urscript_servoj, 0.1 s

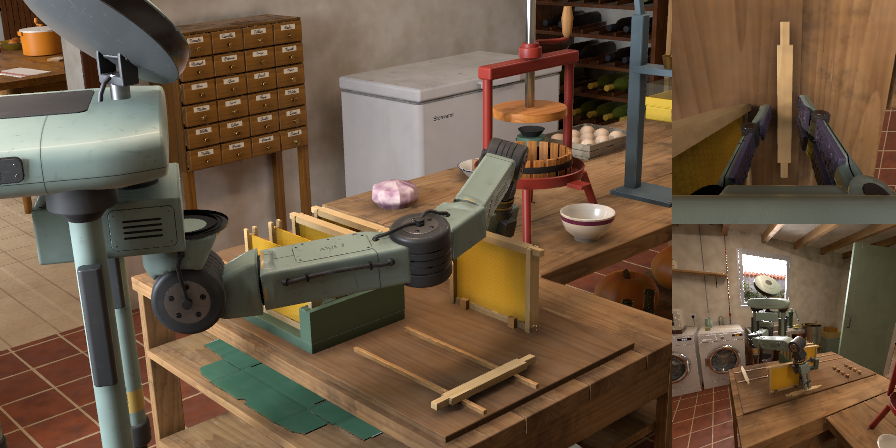R joints 6 93 -81 62 -78 93 -62, 786 322 881, -12 22 -97, 88 48 0, 33. Torso joints 616. Base. Camera 243 -1408 1583, 14 94 -31, 99 -16 -5
servoj([0.1119, 1.6270, -1.4125, 1.0785, -1.3637, 1.6173, -1.0824])
rq_move(184)
set_torso([0.616])
set_base([0.000, 0.000, 0.0000])

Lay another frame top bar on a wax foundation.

servoj([0.1156, 1.6029, -1.4268, 1.0911, -1.3777, 1.5927, -1.0814])
